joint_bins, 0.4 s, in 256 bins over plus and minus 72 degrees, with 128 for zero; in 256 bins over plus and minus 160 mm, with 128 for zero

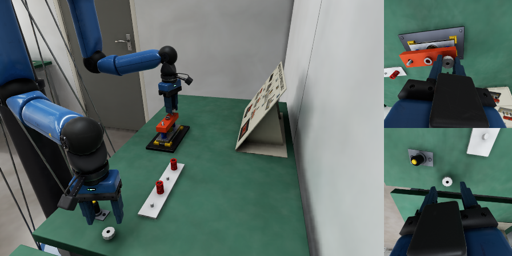R joints 35 -12 105 0 -92 -130, 308 -374 68, 0 0 -100, 100 9 0, 58. L joints -8 -6 108 0 -101 158, 392 174 117, 0 0 -100, 50 87 0, 29. Torso joints 815. Base. Camera 556 -762 512, -7 88 -46, 100 7 -3

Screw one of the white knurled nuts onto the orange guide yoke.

128 128 128 128 128 128 157 128 128 127 128 129 128 0 128 128 128 128
